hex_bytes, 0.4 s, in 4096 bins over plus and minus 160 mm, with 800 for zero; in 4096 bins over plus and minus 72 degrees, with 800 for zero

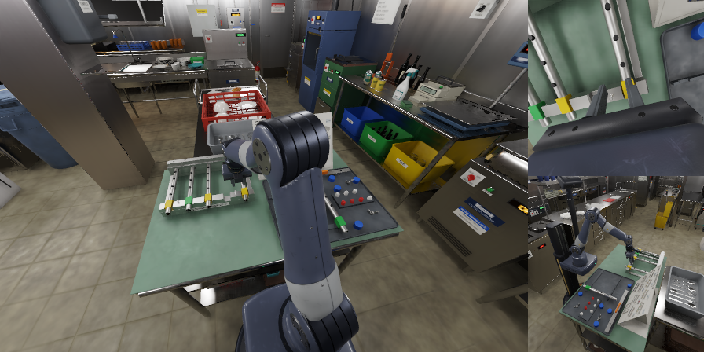R -110 553 534, -6 97 25, 98 0 22, 34. Base. Camera 656, 0 69 72, 100 0 0

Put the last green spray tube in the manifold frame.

60FD56781800800800B02800800800
